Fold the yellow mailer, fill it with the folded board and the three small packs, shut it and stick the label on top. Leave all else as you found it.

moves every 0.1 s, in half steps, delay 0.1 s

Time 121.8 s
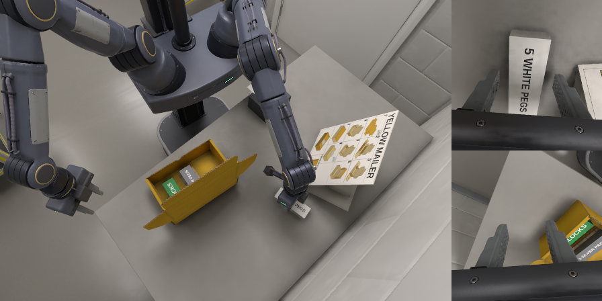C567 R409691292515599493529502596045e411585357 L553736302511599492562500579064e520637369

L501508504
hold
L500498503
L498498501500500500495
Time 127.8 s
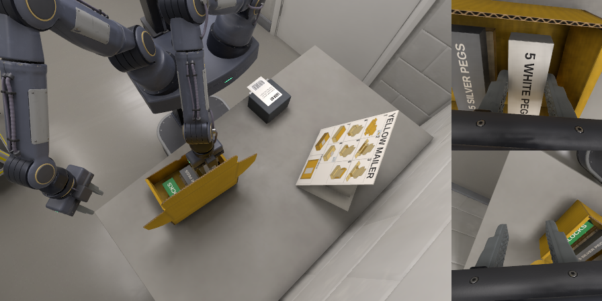C567 R409691292515599493529502596045e411585357 L485731330508599489582500557041e475615389

L501516502498500501512
L500504503
hold
hold
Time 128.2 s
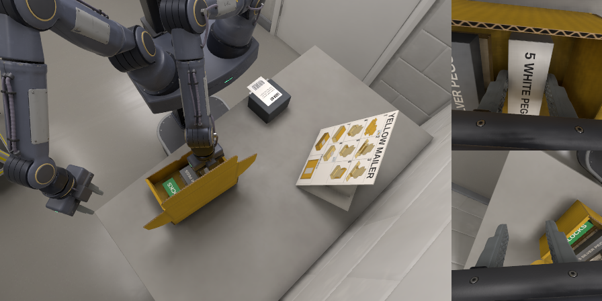C567 R409691292515599493529502596045e411585357 L485737330508599488582500557050e475619387

hold
hold
L501488502
L500472503
L499448506
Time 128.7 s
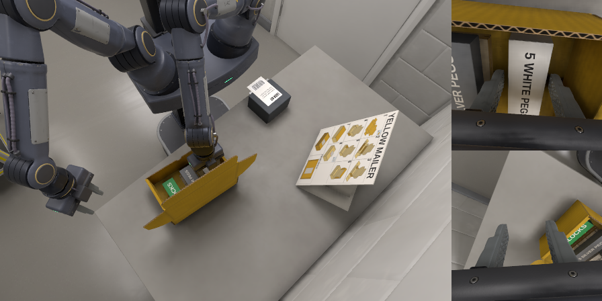C567 R409691292515599493529502596045e411585357 L485736330508599488582500557053e476618388

L498428510
L502410514500502500500
L509408524502504499491
L532420536502508499500
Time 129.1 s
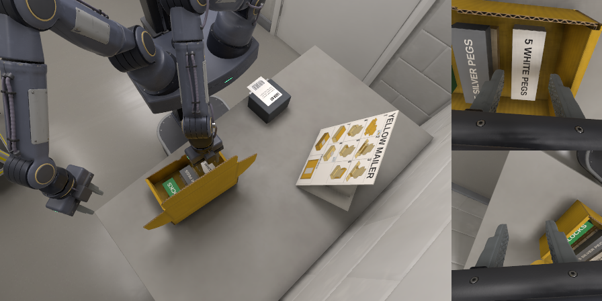C567 R409691292515599493529502596045e411585357 L484722331507599488583501556053e476608394

L557438549500514497500
L578456562502520496500
L590468571503522497500e558444535
L593474571503524497500
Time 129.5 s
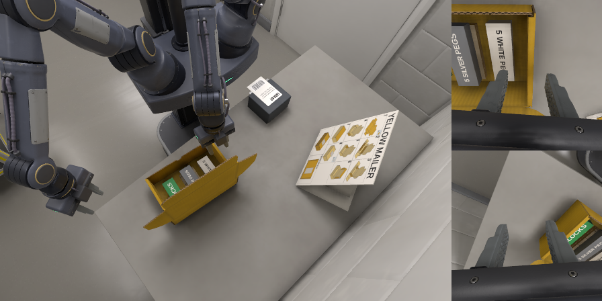C567 R409691292515599493529502596045e411585357 L495708341508599488588499548044e485594404

L596472571502526496500
L596474568503530495500
L596476566503532495500
L594478562503532495500
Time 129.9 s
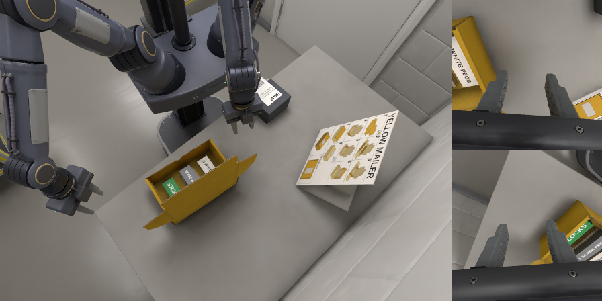C567 R409691292515599493529502596045e411585357 L516702356508599488596496529044e501584412

L586480559502530496500
L565486547503522497500
L544492531503512497500
L521496516
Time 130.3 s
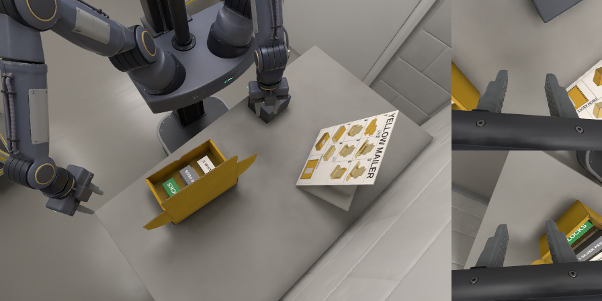C567 R409691292515599493529502596045e411585357 L533698367507599488599494508044e516578421

hold
hold
hold
hold
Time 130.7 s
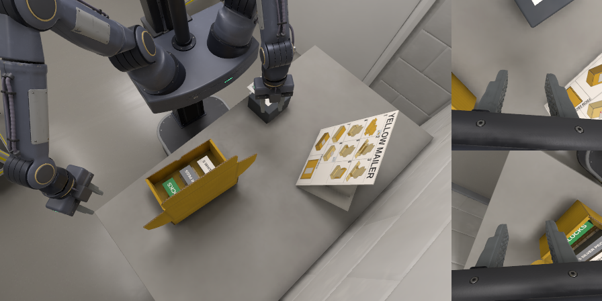C567 R409691292515599493529502596045e411585357 L536698369508599489600493506044e517578422

B497495500
B491485501
B484474502
B478464502
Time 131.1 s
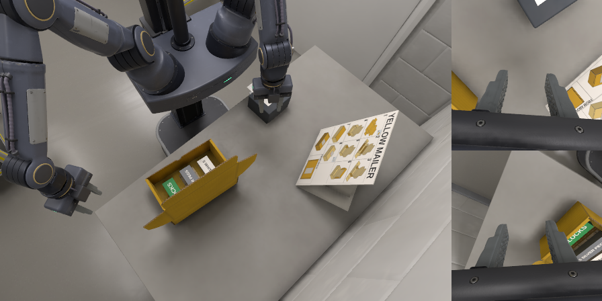C567 R407691292514599493529502596045e408585356 L534698369508599489600493506044e514578422

B474456502
B470450502
B467446502
B467446503
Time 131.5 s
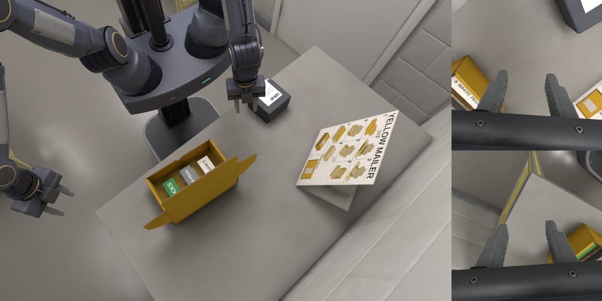C567 R386691290515599493528502596045e387585355 L512698369508599489599493507044e493578421

B467446503
B469449502
B473454502
B477462502
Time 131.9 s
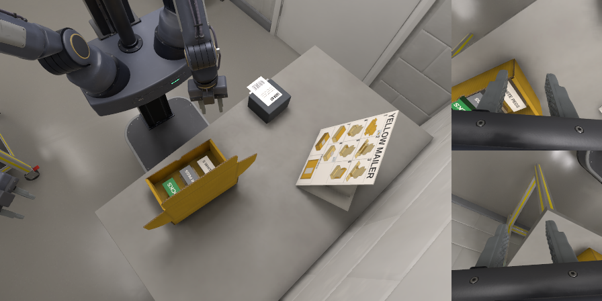C567 R359691289515599493528502596045e360585353 L485698368508599489599492508044e466578420

B482471502
B488481501
B495491500
hold
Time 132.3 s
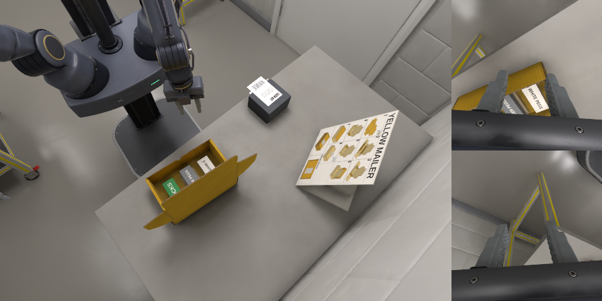C567 R345691288515599493527502596045e345585353 L470698368509599489599492508044e451578420

hold
hold
hold
hold
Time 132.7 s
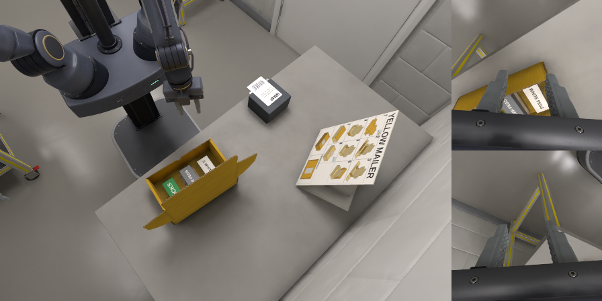C567 R345691287515599493527502596045e345585352 L470698367508599489599493508044e450578420

hold
hold
R500502503 L500502503
R500512503e500514500 L500512503e500514500
R500528503e500532500 L500530503e500532500
